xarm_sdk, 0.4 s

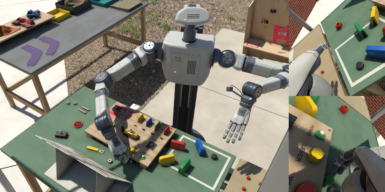R 656 -236 883, 0 0 -100, 57 83 0, 33, tips 15 23 124, 24 71 125, 6 71 125, -10 40 66, -22 39 59. L 442 298 1007, 0 0 -100, -94 35 0, 96, tips 17 31 114, 27 -143 97, 4 -154 102, -18 -145 97, -38 -123 85. Base. Camera 1415 121 2013, -73 -21 -65, -26 97 -3
right.set_servo_cartesian([655.6, -236.1, 883.0, -179.9, 0.2, 145.6])
right.set_gripper_position(290)
right.move_thumb(14.5, 23.0, 124.3)
right.move_index(24.1, 70.7, 124.9)
right.move_middle(6.2, 70.9, 125.1)
right.move_ring(-9.7, 40.3, 66.0)
right.move_little(-21.7, 39.2, 59.2)
left.set_servo_cartesian([442.4, 298.1, 1007.2, -179.8, 0.2, -110.3])
left.set_gripper_position(850)
left.move_thumb(17.2, 30.7, 114.4)
left.move_index(26.6, -143.2, 97.0)
left.move_middle(4.2, -153.7, 101.8)
left.move_ring(-18.0, -145.1, 97.1)
left.move_little(-38.0, -123.1, 84.9)
base.move(0.0, 0.0, 0.0)

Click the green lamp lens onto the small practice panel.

right.set_servo_cartesian([655.8, -235.3, 860.0, -179.8, 0.2, 145.6])
right.set_gripper_position(289)
right.move_thumb(14.7, 22.9, 124.3)
right.move_middle(6.2, 70.8, 125.1)
right.move_ring(-9.8, 40.0, 65.6)
right.move_little(-21.6, 39.2, 59.3)
left.set_servo_cartesian([442.2, 298.0, 1007.2, -179.8, 0.2, -110.3])
left.move_thumb(17.5, 32.1, 113.5)
left.move_index(26.6, -143.2, 97.1)
left.move_little(-38.0, -123.6, 84.4)
base.move(0.0, -0.1, 0.0)
